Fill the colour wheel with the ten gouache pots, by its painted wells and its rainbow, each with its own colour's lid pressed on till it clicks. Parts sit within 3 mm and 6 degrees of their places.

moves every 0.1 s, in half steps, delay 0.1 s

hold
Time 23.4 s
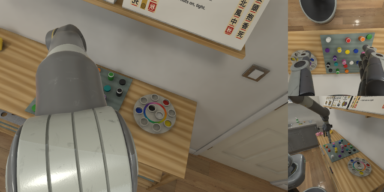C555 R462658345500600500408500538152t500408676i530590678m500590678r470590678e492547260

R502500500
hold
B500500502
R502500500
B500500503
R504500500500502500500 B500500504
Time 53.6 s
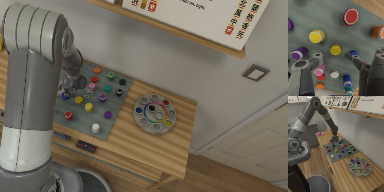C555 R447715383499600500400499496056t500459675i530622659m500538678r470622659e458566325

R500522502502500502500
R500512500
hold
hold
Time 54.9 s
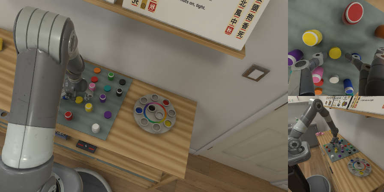C555 R447721383497600500400497496056t500459675i530622659m500538678r470622659e459570328

R500510500
R500508500
R500508500
R500510500
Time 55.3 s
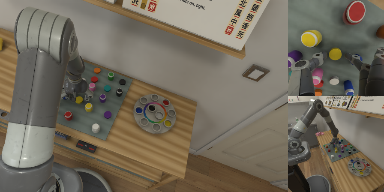C555 R447722383497600500400497496055t500460675i530622659m500538678r470622659e459571329

Rt500499501
hold
hold
Rt500504501i500503498m500495500r500503498
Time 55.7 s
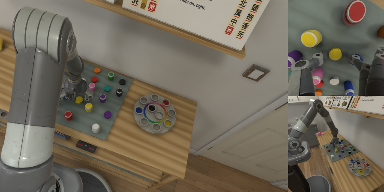C555 R447723383498600500400498496055t500460675i530622659m500538678r470622659e458571329

hold
Rm500495500
Rt500505500m500495500
Rm500495500
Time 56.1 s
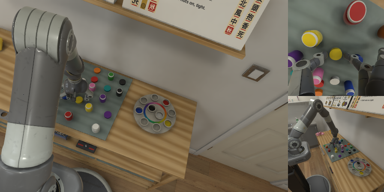C555 R447722383498600500400499496049t500462676i530624657m500533678r470624657e458571329

Rt500505500m500495500
Rm500495500
Rt500505500m500495500
Rm500495500
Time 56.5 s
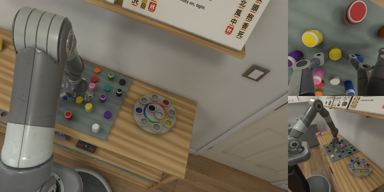C555 R447722383499600500400499496042t500462676i530625657m500528678r470625657e458571329

Rt500501500m500495500
Rm500495500
Rt500505499i500499501m500493498r500499501
Rt500515497i500494505m500481493r500494505
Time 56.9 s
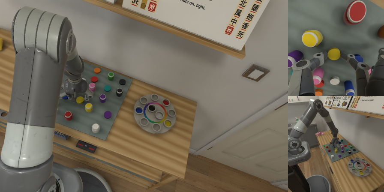C555 R447722383499600500400499496039t500461676i530625657m500523678r470625657e458571329

Rt500525493i500493506m500470486r500493506
Rt500527492i500492506m500469485r500492506
Rt500527492i500492506m500469485r500492506
Rt500526493i500492506r500492506
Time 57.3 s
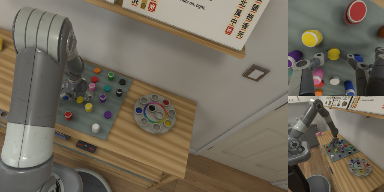C555 R447723383498600501400498496034t500463675i530617663m500520677r470617663e458571329

Ri500492505r500492505
Ri500492505r500492505
R498506500i500492505r500492505
R498502498i500492505r500492505
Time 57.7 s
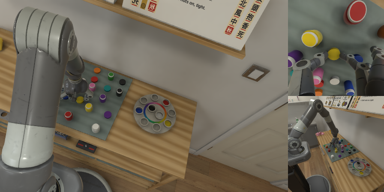C555 R447722383498600501400498496034t500464675i530607669m500521677r470607669e458571329

R498498498t500523493i500492505m500471487r500492505
R498498498t500520494i500493504m500476490r500493504
R500498500498500502500t500510497i500497501m500483493r500497501
R500492500i500501499m500488495r500501499
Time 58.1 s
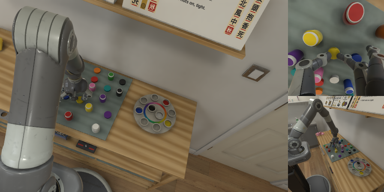C555 R447721383497600500400497496014t500474673i530598675m500511674r470598675e459570328

R500486500
R500482498t500512498i500503499m500487495r500503499
R500484500t500510498m500490497
R500488500t500494505i500525483m500513509r500525483
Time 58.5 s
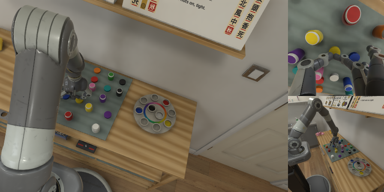C555 R447718383497600500400497496000t500481672i530601674m500500670r470601674e459568327

R500492500t500497504m500510508
Rt500498503m500507506
R502498500t500502501m500499502
Rt500504500
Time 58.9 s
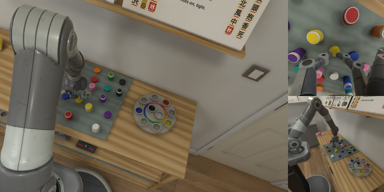C555 R447716383497600500400497496008t500478676i530624658m500509678r470624658e460567325

Rt500505500
Rt500505500
Rt500504500
Rt500504500
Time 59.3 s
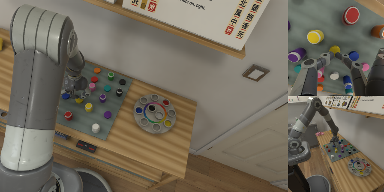C555 R447716383497600500400497496000t500483676i530625657m500507678r470625657e460567325

Rt500504500
Rt500495500m500512500
Rt500485500m500520500
R498502500500500498500t500477500m500527500
R498504500500500496500t500479500m500522500
